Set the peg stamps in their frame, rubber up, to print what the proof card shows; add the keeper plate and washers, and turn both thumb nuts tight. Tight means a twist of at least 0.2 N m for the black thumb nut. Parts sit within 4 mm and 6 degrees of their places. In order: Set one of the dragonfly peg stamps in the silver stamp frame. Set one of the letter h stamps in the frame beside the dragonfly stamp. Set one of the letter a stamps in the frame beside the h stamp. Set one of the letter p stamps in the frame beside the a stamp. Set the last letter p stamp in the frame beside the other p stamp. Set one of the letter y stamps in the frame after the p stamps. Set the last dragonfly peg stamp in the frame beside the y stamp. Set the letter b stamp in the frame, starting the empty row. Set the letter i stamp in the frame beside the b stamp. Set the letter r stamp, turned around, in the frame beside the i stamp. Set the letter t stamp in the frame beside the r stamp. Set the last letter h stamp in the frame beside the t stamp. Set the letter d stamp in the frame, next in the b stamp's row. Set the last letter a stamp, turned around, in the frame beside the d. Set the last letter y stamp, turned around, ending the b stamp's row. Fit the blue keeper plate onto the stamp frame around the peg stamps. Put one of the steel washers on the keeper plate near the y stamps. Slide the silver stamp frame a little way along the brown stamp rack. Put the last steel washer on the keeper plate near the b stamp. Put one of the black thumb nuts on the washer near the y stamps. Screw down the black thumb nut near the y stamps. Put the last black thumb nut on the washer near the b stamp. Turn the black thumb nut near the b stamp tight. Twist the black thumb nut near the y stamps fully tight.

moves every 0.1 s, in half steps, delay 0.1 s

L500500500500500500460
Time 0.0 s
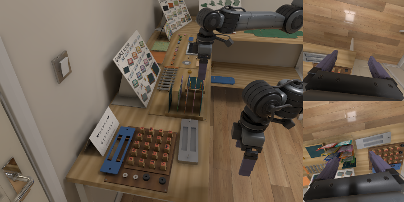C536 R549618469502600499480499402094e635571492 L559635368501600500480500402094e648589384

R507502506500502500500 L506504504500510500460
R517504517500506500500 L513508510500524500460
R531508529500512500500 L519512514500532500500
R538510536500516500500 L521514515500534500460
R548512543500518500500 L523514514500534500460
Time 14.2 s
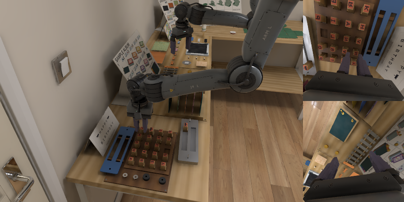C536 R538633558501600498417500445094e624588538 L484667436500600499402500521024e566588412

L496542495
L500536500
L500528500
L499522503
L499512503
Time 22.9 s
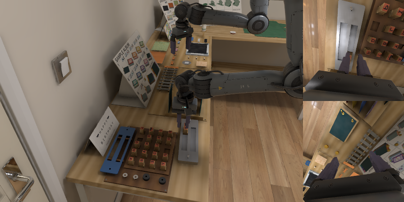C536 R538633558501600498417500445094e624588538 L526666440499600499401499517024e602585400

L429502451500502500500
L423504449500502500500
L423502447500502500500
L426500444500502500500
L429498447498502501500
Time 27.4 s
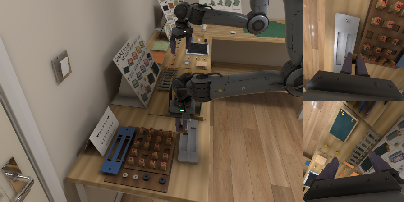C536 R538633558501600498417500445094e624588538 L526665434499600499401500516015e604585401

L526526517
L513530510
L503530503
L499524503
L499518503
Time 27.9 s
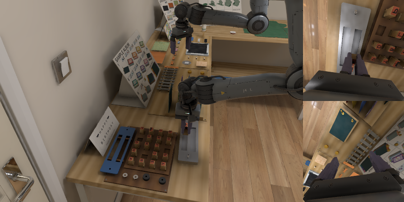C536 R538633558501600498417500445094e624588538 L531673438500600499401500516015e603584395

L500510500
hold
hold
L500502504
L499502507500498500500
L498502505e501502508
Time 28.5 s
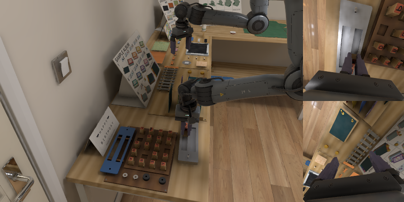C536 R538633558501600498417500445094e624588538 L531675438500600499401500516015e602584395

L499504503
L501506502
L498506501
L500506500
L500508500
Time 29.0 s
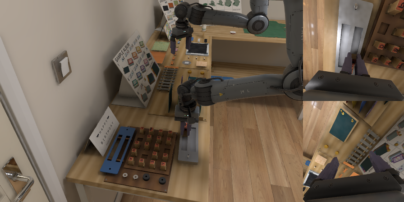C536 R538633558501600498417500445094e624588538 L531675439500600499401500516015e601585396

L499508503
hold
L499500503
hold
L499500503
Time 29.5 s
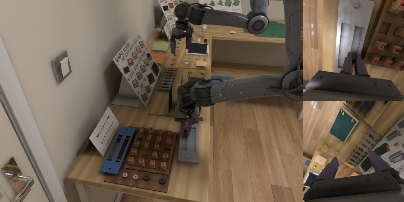C536 R538633558501600498417500445094e624588538 L531677439500600499401500515015e600585396

hold
hold
L501502502
hold
hold
hold
L501502502500500500515
L501502502500500500509
L501500502
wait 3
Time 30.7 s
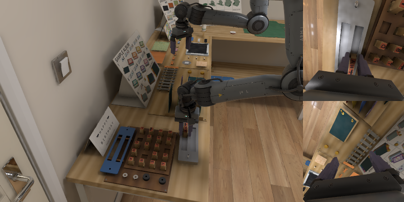C536 R538633558501600498417500445094e624588538 L531677440500600499401500516027e600585396

hold
hold
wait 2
L500486500
L499468498
L497458499500502500500
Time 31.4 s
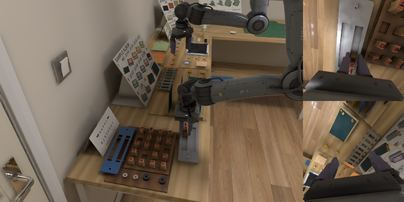C536 R538633558501600498417500445094e624588538 L531676440500600499401500515024e601585396

L489456500
L470466499500504500500
L449480497500504500500
L438492497500504500500
L441504498
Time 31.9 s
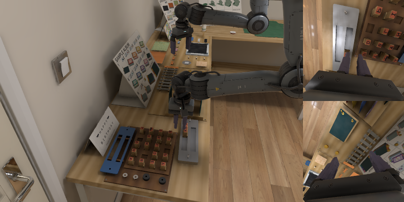C536 R538633558501600498417500445094e624588538 L523666439499600499402500518024e601586400

L457522500500504500500
L477536501
L491540499
L497536499
L500528500
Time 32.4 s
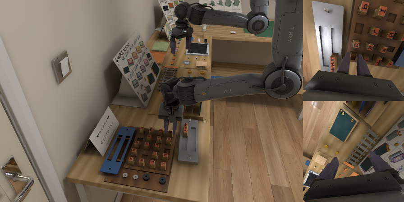C536 R538633558501600498417500445094e624588538 L515674439500600499402500521024e591588403

L500520500
L500512500
hold
hold
hold
L500500500500502500476
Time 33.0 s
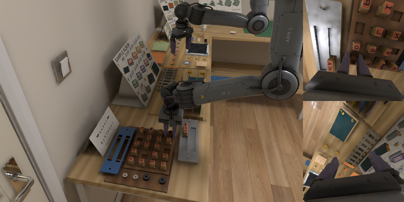C536 R538633558501600498417500445094e624588538 L515678439499600499402500521024e588588402

hold
hold
hold
hold
hold
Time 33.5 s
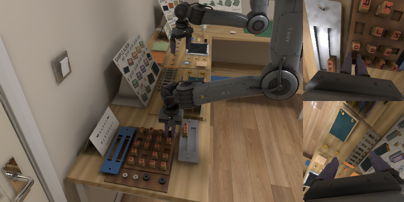C536 R538633558501600498417500445094e624588538 L515678439499600499402500521015e588588402

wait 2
L501484502
L499468503
L500458500500498500500
L502454499
L519458493500496500500
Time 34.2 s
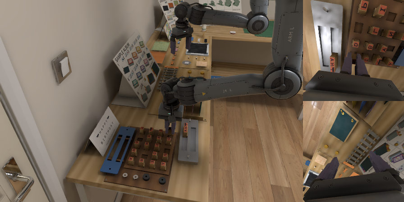C536 R538633558501600498417500445094e624588538 L514672439499600499402499521015e591588403

L537468485
L552484479499496498500
L556498478499496498500
L548512481500496500500
L536526488
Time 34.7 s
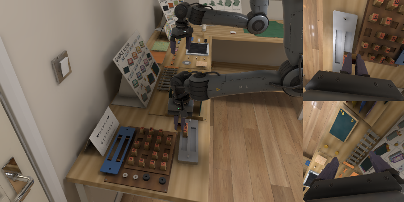C536 R538633558501600498417500445094e624588538 L523665436500600499402500518015e603585401

L518532497
L505532502e493500494
L501526504e494502500
L501520504e492500497
L500510500e494500496
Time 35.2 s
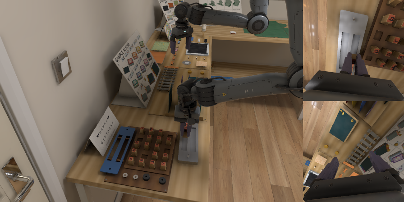C536 R538633558501600498417500445094e624588538 L530672434500600499401500516015e605584397

Le497500499
L500500500
hold
hold
L501502502
L501504504
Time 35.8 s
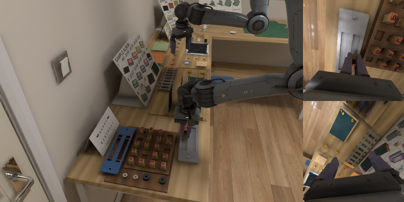C536 R538633558501600498417500445094e624588538 L530674434499600499401500516015e604584396

L501506504
L501506502
L500506500
L500506500
L502506499
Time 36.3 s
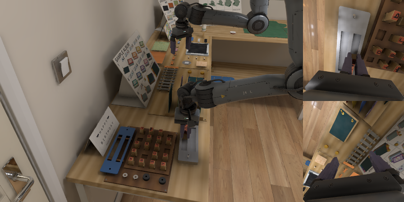C536 R538633558501600498417500445094e624588538 L530675435499600499401500516015e603584396

L503506501
L501506502
hold
L501502502
hold
hold
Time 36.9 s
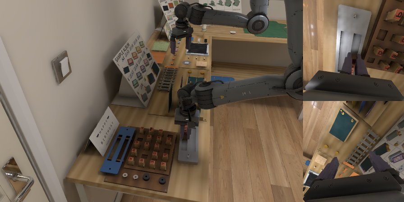C536 R538633558501600498417500445094e624588538 L530677435499600499401500516015e602584395

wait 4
L501502502
hold
hold
hold
L500500500500498500514
L500500500500498500509
hold
hold
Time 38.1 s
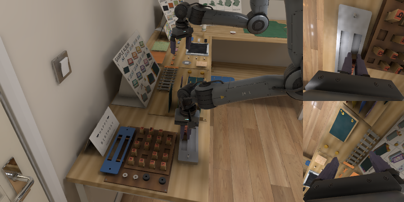C536 R538633558501600498417500445094e624588538 L530677435499600499401500515017e602584395

hold
hold
hold
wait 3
L498486501
L498472501
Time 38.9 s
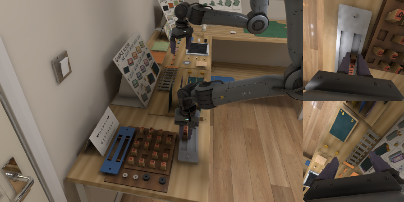C536 R538633558501600498417500445094e624588538 L530677435499600499401500515024e602584395

L499464498
L499462496500502500500
L488466486
L475474469500502500500
L466486458
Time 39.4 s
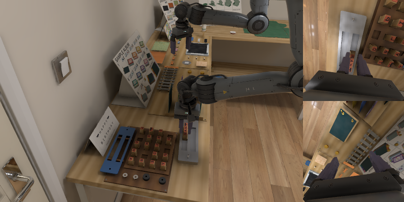C536 R538633558501600498417500445094e624588538 L529668433499600499401499516024e606584398

L458494450500502500500
L454498443500504500500
L453500441
L451500442500502500500
L452500446500502500500
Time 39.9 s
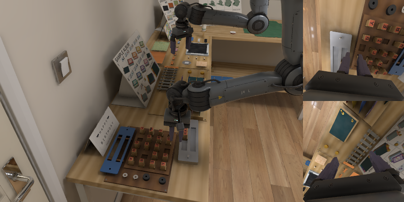C536 R538633558501600498417500445094e624588538 L517666419499600500402499519024e601587405

L459506452499502498500
L468514459
L479526474498502501500
L490536487
L499538496
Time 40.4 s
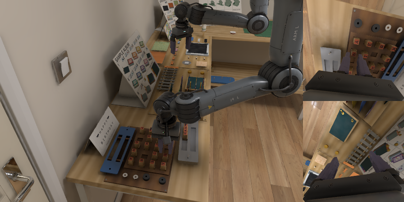C536 R538633558501600498417499445094e624588538 L507669407500600499402500521024e590588404

L500532500
L500524500
L500518500
L500512500
hold
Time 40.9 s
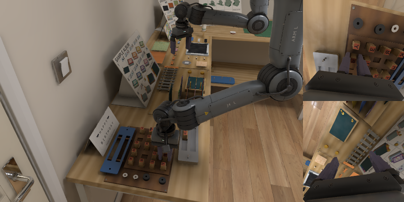C536 R538633558501600498417500445094e624588538 L507677407500600499402500521024e587588399

L500500500
hold
L500500500500500500476
hold
hold
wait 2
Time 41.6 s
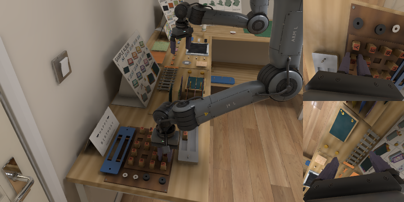C536 R538633558501600498417500445094e624588538 L507678407500600499402500521024e587588399

hold
hold
hold
L500486500e508502514
L500470500
L501460502
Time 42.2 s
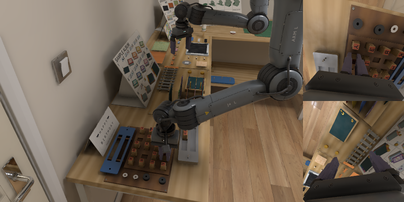C536 R538633558501600498417500445094e624588538 L507677407500600499402500521015e588588400

L503456503
L513458512
L526464526502498499500
L539478543500496500500
L549494552500496500500
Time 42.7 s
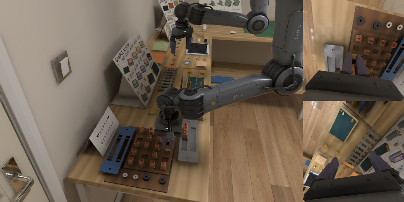C536 R538633558501600498417500445094e624588538 L511665411499600500402499520015e594588407

L554500554
L551500553500498500500
L550500549500496500500
L546504544
L534516536
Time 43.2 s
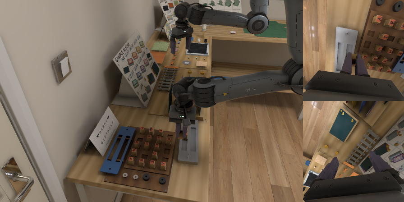C536 R538633558501600498417500445094e624588538 L525664425499600499401499517015e606585403

L520528524
L511532511502498499500
L503532503
L500526500500500500500
L500518500
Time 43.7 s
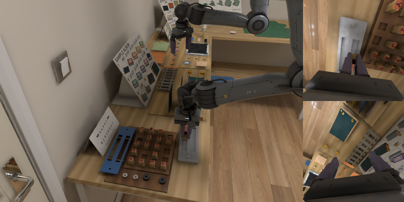C536 R538633558501600498417500445094e624588538 L529672430500600500401500516015e606584397

L501510502
hold
hold
L498502501
L499506503
L499506503
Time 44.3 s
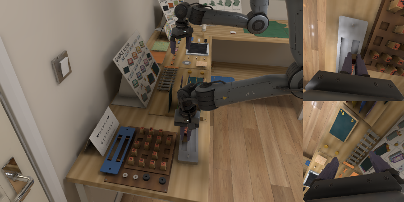C536 R538633558501600498417500445094e624588538 L529674430500600499401500516015e604584396

L500506500
L500508500
L500510500
L500510500
L500506500
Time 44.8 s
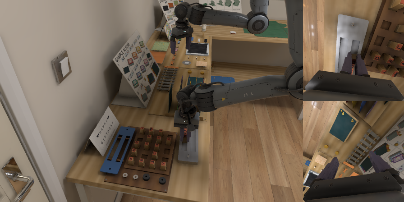C536 R538633558501600498417500445094e624588538 L529676430500600499401500516015e603584395

L501504502
hold
L499504503
hold
hold
L499502503
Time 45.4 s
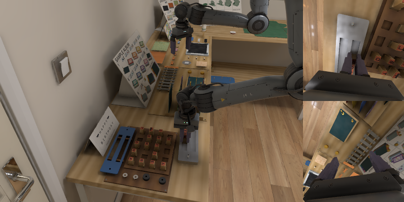C536 R538633558501600498417500445094e624588538 L529677430500600499401500516015e602584395

hold
hold
L500500504
hold
hold
hold
L498500501
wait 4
L498498501500500500515
L498498501500500500509
hold
